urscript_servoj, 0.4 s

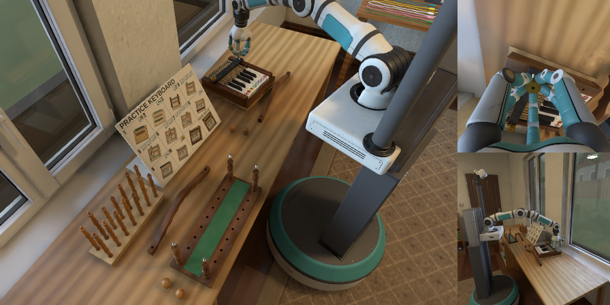R joints 10 70 48 0 62 -165, 773 -121 116, 0 0 -100, -91 42 0, 21, tips 0 -18 145, 16 -5 145, 11 14 145, -12 15 146, -18 -5 146. Torso joints 672. Base. Camera -159 909 1017, 44 -45 -77, -71 -70 0
servoj([0.1706, 1.2203, 0.8373, 0.0036, 1.0789, -2.8814])
rq_move(222)
set_thumb([0.000, -0.018, 0.145])
set_index([0.016, -0.005, 0.145])
set_middle([0.011, 0.014, 0.145])
set_ring([-0.012, 0.015, 0.146])
set_little([-0.018, -0.005, 0.146])
set_torso([0.672])
set_base([0.000, 0.000, 0.0000])

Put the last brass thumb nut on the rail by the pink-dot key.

servoj([0.1736, 1.2387, 0.8169, 0.0037, 1.0807, -2.8842])
rq_move(246)
set_thumb([0.000, 0.006, 0.129])
set_index([-0.015, 0.005, 0.121])
set_middle([-0.012, -0.012, 0.119])
set_ring([0.011, -0.013, 0.118])
set_little([0.018, 0.004, 0.118])
set_base([0.000, 0.000, -0.0001])
